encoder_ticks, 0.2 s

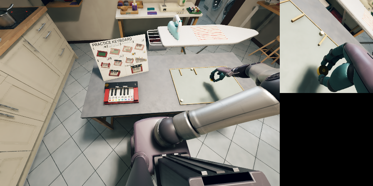R joints 81 44 28 78 20 49 -81, 413 -452 102, 0 -1 -100, 99 12 0, 18, tips 16 31 124, 24 65 126, 6 63 124, -10 43 56, -22 42 51. Torso joints 579. Base. Head -4 60. Camera 7 146 668, 50 -4 -87, -8 -100 0
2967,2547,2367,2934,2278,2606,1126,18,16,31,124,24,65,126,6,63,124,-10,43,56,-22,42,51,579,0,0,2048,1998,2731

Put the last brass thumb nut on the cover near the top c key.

2977,2525,2446,2997,2243,2721,964,4,18,48,118,22,54,122,6,57,121,-11,43,56,-21,41,51,579,0,0,2048,1997,2731
